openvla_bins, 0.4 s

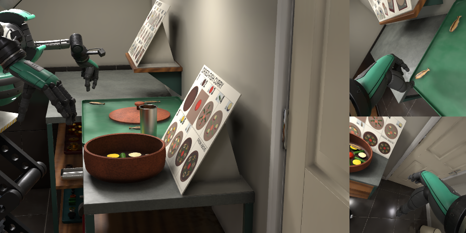R -289 1 1243, 1 96 27, 100 2 -9, 96, tips 15 -12 123, 21 106 124, 4 106 125, -13 107 122, -28 104 102. L -350 -124 2315, -7 96 29, -33 25 -91, 19, tips 15 -23 125, 15 -70 126, 6 -43 74, -10 -41 66, -22 -39 60. Base. Camera 582, 0 -96 -27

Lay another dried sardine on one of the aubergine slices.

128 128 128 128 128 128 255 128 128 128 128 128 128 128 128 128 128 128 128 128 128 128 148 157 135 128 128 128 49 128 128 128 128 128 128 128 128 128 128 128 128 128 128 128 128 128 128
